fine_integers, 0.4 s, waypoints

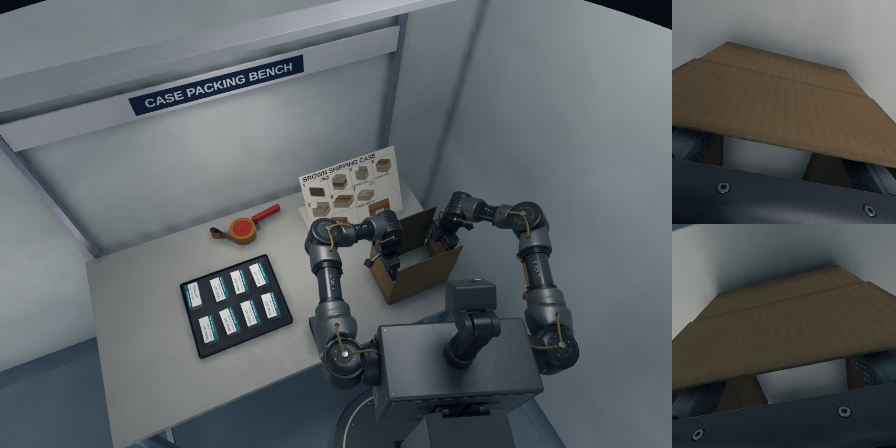R 603 -150 143, -3 9 -100, -94 -33 0, 96. L 531 55 143, 3 -9 -100, 94 33 0, 96. Base. Camera -265 320 1649, 55 -5 -83, -6 -100 2
60318,-14972,14254,-25142,17874,1238,9580,53099,5543,14327,17767,24954,-812,9636,0,0,0

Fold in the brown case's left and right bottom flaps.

60664,-15595,14132,-25172,17828,1106,9580,53007,6194,14008,17781,24991,-772,9636,-13,0,-3
